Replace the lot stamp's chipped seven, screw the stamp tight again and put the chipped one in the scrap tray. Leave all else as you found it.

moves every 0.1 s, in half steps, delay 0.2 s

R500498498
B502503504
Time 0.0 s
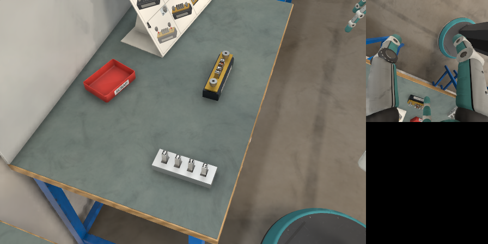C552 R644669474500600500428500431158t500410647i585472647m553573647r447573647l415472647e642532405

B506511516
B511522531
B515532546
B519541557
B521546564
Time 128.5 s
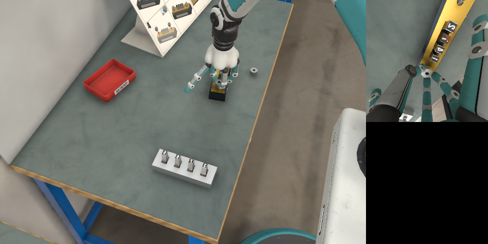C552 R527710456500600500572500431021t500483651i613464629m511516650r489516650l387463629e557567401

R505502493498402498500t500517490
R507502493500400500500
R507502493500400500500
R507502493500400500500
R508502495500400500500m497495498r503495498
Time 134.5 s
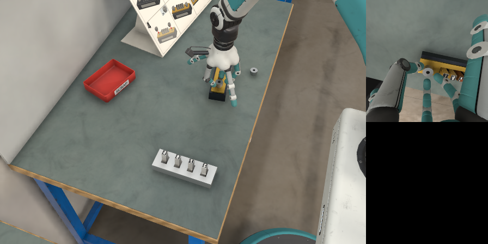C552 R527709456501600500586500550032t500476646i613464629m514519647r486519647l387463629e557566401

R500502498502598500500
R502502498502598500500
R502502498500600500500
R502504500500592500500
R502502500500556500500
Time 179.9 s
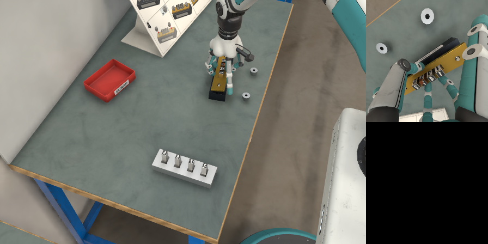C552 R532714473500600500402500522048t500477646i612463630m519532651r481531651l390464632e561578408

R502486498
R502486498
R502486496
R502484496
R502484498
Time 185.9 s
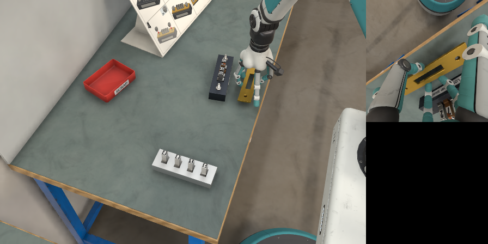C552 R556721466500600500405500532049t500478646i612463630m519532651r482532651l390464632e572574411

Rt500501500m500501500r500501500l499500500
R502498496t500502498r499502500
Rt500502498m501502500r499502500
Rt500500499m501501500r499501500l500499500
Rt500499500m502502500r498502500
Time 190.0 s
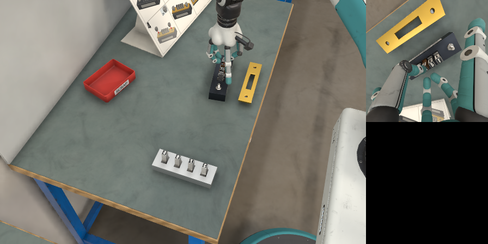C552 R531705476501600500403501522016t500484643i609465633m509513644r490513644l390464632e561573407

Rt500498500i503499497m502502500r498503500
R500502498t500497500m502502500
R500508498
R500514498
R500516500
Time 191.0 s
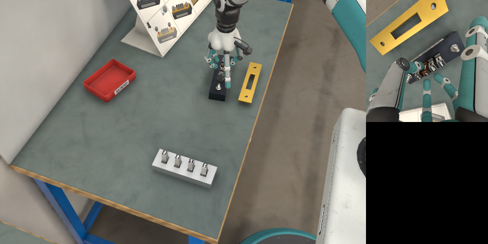C552 R531711476501600500403501522033t500475646i611464631m514519646r486519646l387464629e561577408

hold
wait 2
Rt500504501m498497500r502497500
hold
Rt500504501
Rt500505500m498497500r502497500
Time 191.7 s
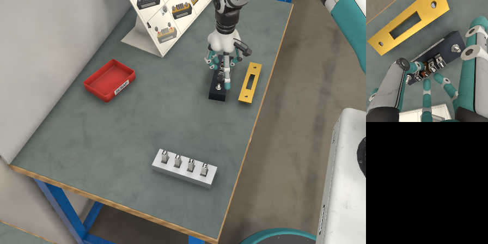C552 R531711476501600500403501522032t500476646i611464631m514519647r486519646l387464629e560578408

Rt500505500m498497500r502497500
Rt500506499m498497500r502497500
Rt500506499m498497500r502497500
Rt500506499m498497500r502497500
Rt500506499m498497500r502497500
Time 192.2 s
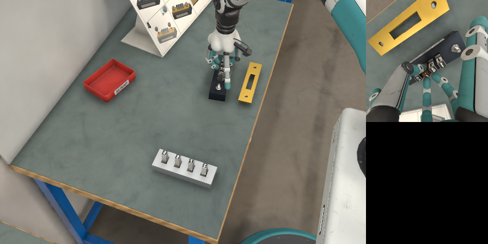C552 R531711476501600500403501522020t500483647i611464631m511515647r489515647l387464629e560578408

Rt500507498m498497500r502497500
Rt500507497m498497500r502497500
Rt500508496
Rt500507495m498497500r502497500
R500498498t500504496
R500496498t500503497
R500492498t500504496m497496498r503496498
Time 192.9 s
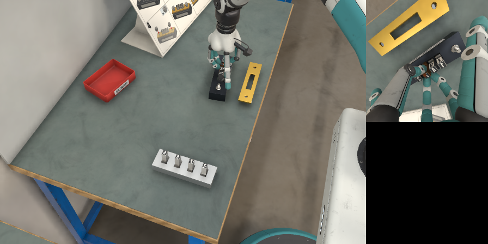C552 R531711476501600500403501522014t500485648i611464631m509512648r491512648l387464629e560578408

R500490498t500506496
R500488498
R502486496
R502486496
R502486498
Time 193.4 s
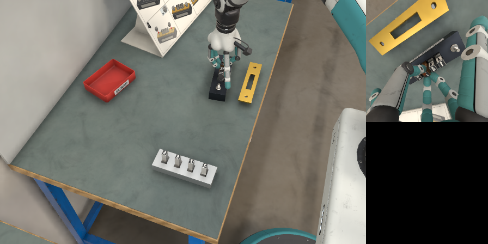C552 R531710476501600500403501522013t500484646i611464631m507512648r493512648l387464629e560578408

hold
Rt500503501
Rt500505500
Rt500505500
Rt500507498
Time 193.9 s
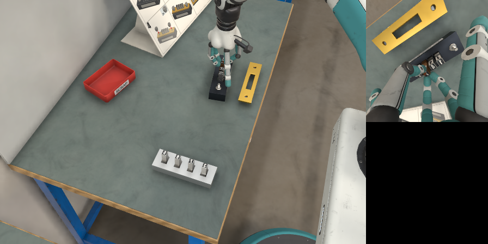C552 R531708476501600500403501522013t500484647i611464631m507512648r493512648l387464629e561576408

R502496498t500508496
R504496498t500509494
Rt500509493
R504498496t500507493
Rt500508493
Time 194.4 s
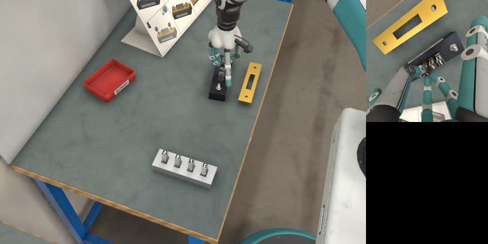C552 R531708476501600500403501522013t500486648i611464631m507512649r493512648l387464629e561576408

hold
Rt500500503m496493497r504493497
Rt500497505m495494497r505494497
Rt500496505m496495497
Rt500496503
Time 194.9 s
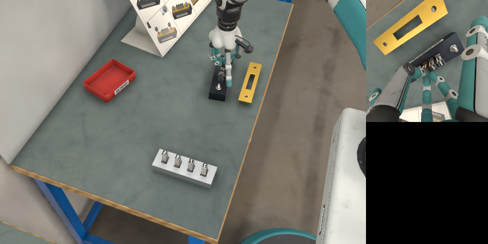C552 R531708476501600500403501522004t500492642i611464631m507509647r493509647l387464629e561576408

R502500498t500494504
Rt500492505
Rt500491505
Rt500491504
Rt500493502m496499498
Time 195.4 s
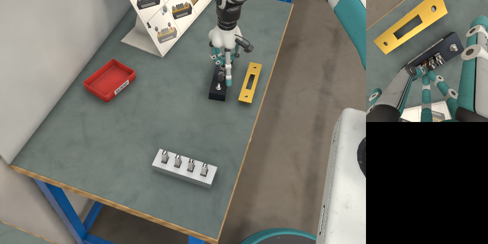C552 R531708476501600500403501522002t500489647i611464630m507505646r494505646l387464629e561576408

Rt500502498
Rt500506497
Rt500506497
Rt500504498
Rm500506501r498506501
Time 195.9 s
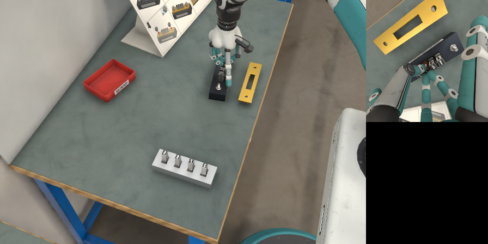C552 R531708476501600500403500522004t500485648i612464630m507504645r494504645l387464629e561576408

Rt500497499m502509501r496509501
Rt500493500m504511501r494511501
Rt500490500m506512501r493512501
Rt500492500m506510501r494510501
Rt500495500m504506501
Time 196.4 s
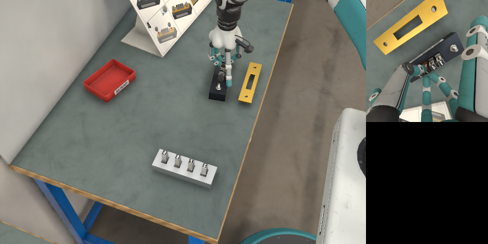C552 R531708476501600500403501522015t500483646i612464630m509512646r491512646l387464629e561576408

hold
Rr500501500
hold
R502502498
R502506496
R500510496
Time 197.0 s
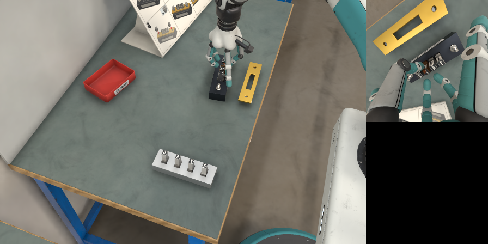C552 R531708476501600500403501522031t500476647i612464630m514519647r486520646l387464629e561576408

R500512498
R500512498
R502510498
R502508496
R502504496
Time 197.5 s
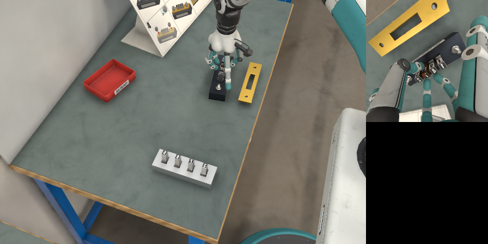C552 R531712476501600500403501522031t500476647i612464630m514519647r486520646l387464629e561578408

R502502498
hold
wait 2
Rt500507500m498496500r502496500
hold
Rr502496500
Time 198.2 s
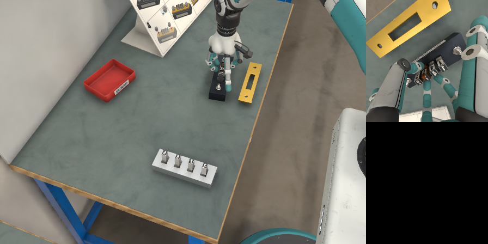C552 R531713476501600500403501522031t500476647i612464630m514519647r486520646l387464629e560579409

Rm497496500r503496500
Rt500501500
Rm497497500r503497500
Rm497497500r503497500
Rm497496500r503496500
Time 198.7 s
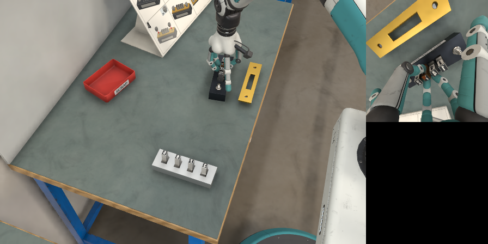C552 R531713476501600500403501522019t500483647i612464630m511514647r489514647l387464629e561579409

hold
Rt500501500m498496500r502496500
Rt500502500m498496500r502496500
Rt500503499
Rt500507498m497494498r502495499
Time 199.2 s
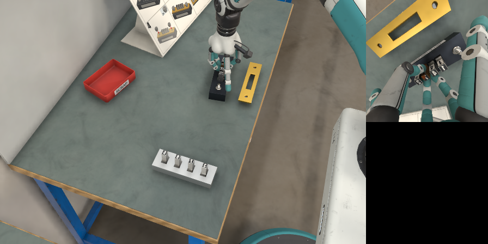C552 R531713476501600500403501522014t500483647i612464630m508511648r492511648l387464629e560579409

Rt500509497m496493496r503494497
Rt500511496
Rt500512495r503494497
Rt500513493
Rt500514492
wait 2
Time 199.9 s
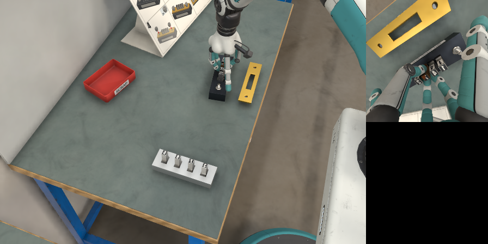C552 R531713476501600500403501522012t500485648i612464630m507511649r493511649l387464629e561579409

hold
hold
R500498498
R500496498
R502494498
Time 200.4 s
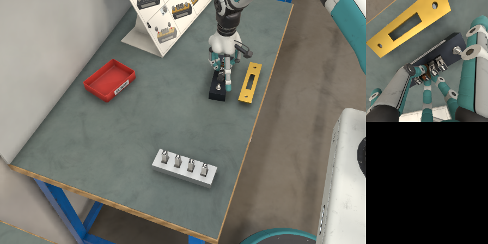C552 R531713476501600500403500522012t500486647i612464630m507512649r493512649l387464629e561579409

R502490498
R502488498
R502488498
R502488498
R500486498
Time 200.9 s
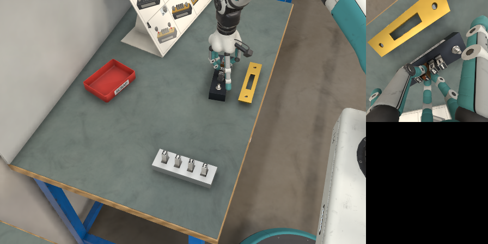C552 R531712476501600500403500522012t500486647i612464630m507512649r493512649l387464629e561578408

R500486498
R502486498
R502488496
R502488496
R500488498
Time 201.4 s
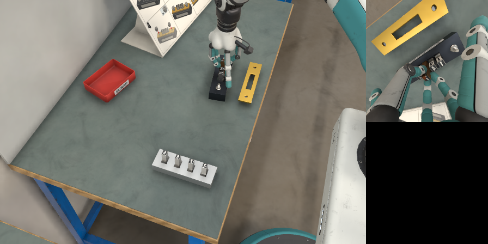C552 R531709476501600500403500522012t500486647i612464630m507512649r493512649l387464629e561576408

R500488498
hold
R502494498
hold
hold
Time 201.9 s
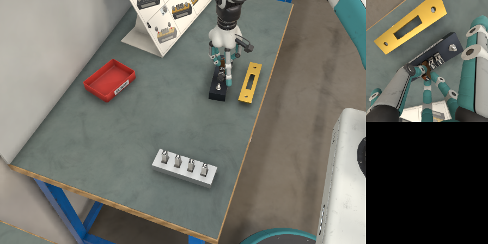C552 R531707476501600500403501522012t500487647i612464630m507512649r492512649l387464629e561575407

hold
R500490498
R500484498
R500478496
R501476494
R502472496
R498468498
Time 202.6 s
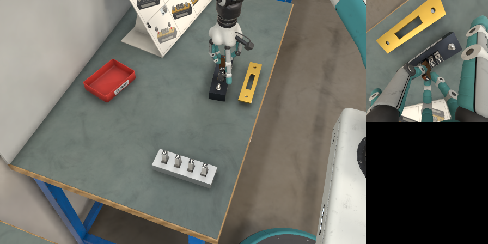C552 R531704476501600500403500522012t500487647i612464630m507512649r492512649l387464629e561573407

R488466497500502502500
R475466493502504502500
R453472491504508504500
R434482489505510506500
R426492488505512510500
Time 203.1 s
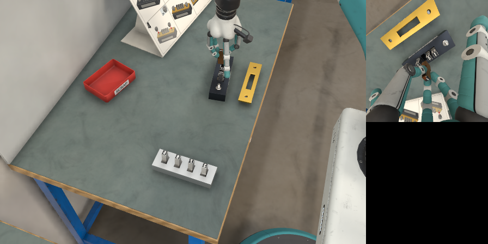C552 R528697475500600501403499524012t500487647i612464630m507512649r492512649l387464629e561568404

R424500488505512510500
R426502488505512510500
R427502490505512512500
R429500489505512512500
R427500490505512512500
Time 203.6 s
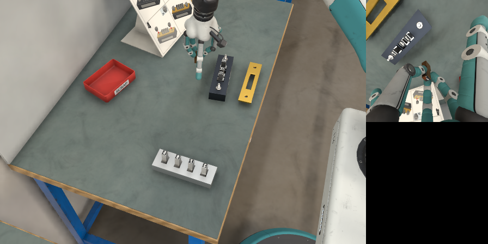C552 R508695473493600506406491534012t500487647i612464630m507512649r492512649l387464629e553569400

R427500490505512512500
R429500489507514511500
R427502490507514509500
R425502490505512510500
R425502490505512512500
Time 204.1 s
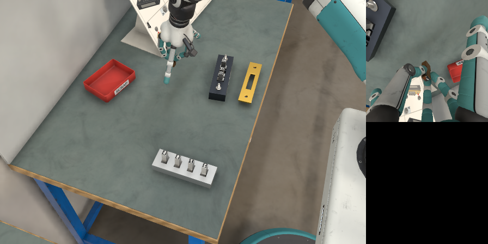C552 R487696470484598512413480545012t500487647i612464630m507513649r492512649l387464629e546573397

R425500492507512511500
R429500491505512512500
R429502491505512512500
R429506491505512510500
R429512491505510510500
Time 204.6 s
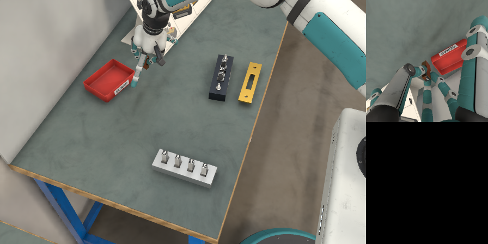C552 R466697469477595519421470554012t500487647i612464630m507513649r492512649l387464629e537580394

R431520493505508510500
R435530493505506508500
R443538494503504506500
R455542495503504506500
R478538498
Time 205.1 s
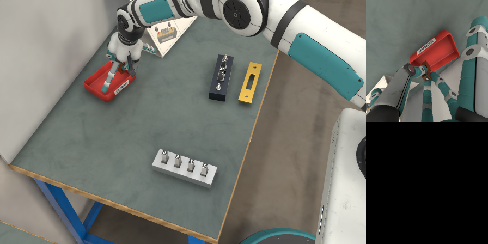C552 R446703467472593526429462559012t500487647i612464630m507513649r492512650l387464629e529594391

R496530500
R502514500
hold
hold
hold
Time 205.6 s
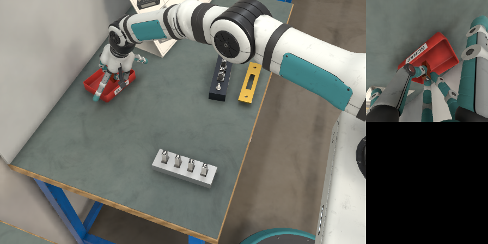C552 R439712467470592527431460560012t500487647i612464630m507513649r492512650l387464629e527608390

R502498500
R502502500
R502506500
R500508500
R500508500
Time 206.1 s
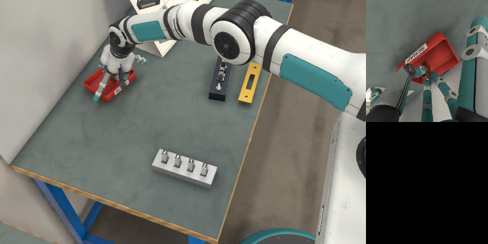C552 R439713467470592527431460560012t500487647i612464630m507513649r492512650l387464629e527609390

R502504500
R502502500
R502502498
R502502498
R502502498
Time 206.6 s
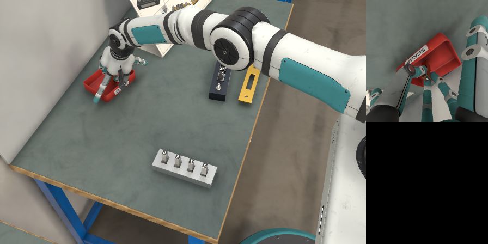C552 R439715467470592527431460560012t500487647i612464630m507513649r492512650l387464629e527612390

hold
R504502498
R502496498
hold
hold
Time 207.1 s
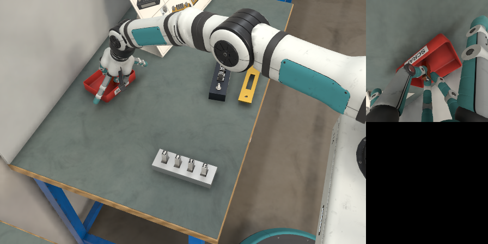C552 R439716467470591527431460560012t500487647i612464630m507513649r492513650l387464629e527613390

hold
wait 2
R504498500t500499500i501500499m498494497r502495498
Rt500499500m499499499r500499499
Ri501500500m500501500r500501500
Ri501500499m501501500r499501500
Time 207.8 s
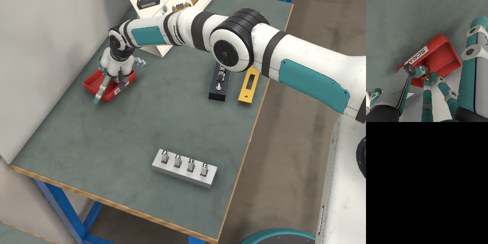C552 R439716467470592527431460560013t500487647i612464630m507513649r492513650l387464629e527613390

Rt500501499m501501500r499501500
Rt500500499m501501500r499501500
Rt500496500i499500501m503503500r497503500
Rt500492499i500499500m505505498r495506498
Rt500490500i501499499m506506498r494506498
